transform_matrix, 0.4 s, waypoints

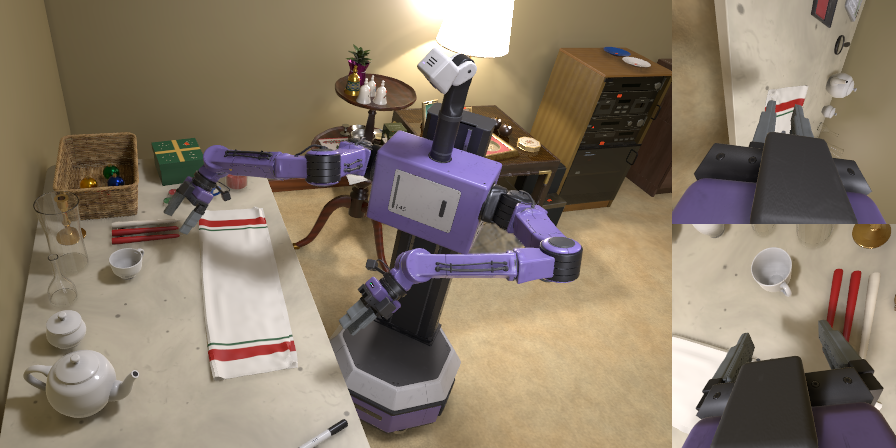R 486 -609 128, 59 -27 -76, -42 -91 -1, 94. L 599 5 153, 61 -44 -66, 44 -51 74, 24. Camera 1461 304 1119, -74 -31 -60, -46 88 10
right matrix: 0.688 -0.421 0.591 0.486 -0.323 -0.907 -0.270 -0.609 0.650 -0.006 -0.760 0.128; gripper: 0.094
left matrix: 0.659 0.438 0.611 0.599 0.742 -0.509 -0.436 0.005 0.120 0.741 -0.660 0.153; gripper: 0.024

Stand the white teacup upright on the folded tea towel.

right matrix: 0.667 -0.452 0.592 0.543 -0.341 -0.892 -0.297 -0.621 0.663 -0.004 -0.749 0.130
left matrix: 0.659 0.439 0.611 0.599 0.742 -0.509 -0.435 0.005 0.120 0.740 -0.661 0.152
